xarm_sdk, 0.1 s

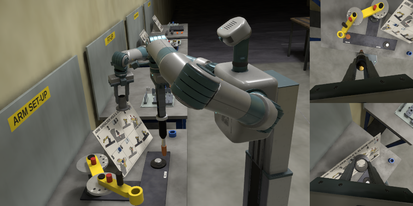R 550 -416 350, 6 -24 -97, -97 -23 0, 47. L 422 88 493, 0 0 -100, 1 -100 0, 32. Base. Camera 605 1090 985, -14 -90 -41, -98 19 -7
right.set_servo_cartesian([549.5, -416.2, 349.5, -179.7, -14.6, -76.9])
right.set_gripper_position(310)
left.set_servo_cartesian([421.6, 87.9, 492.8, 180.0, -0.2, 0.3])
left.set_gripper_position(210)
base.move(0.0, 0.0, 0.0)

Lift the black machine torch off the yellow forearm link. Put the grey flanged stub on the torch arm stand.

right.set_servo_cartesian([507.8, -363.7, 319.1, -180.2, -14.5, -85.0])
right.set_gripper_position(228)
left.set_servo_cartesian([397.0, 67.2, 497.7, 179.8, 0.0, 0.3])
left.set_gripper_position(120)
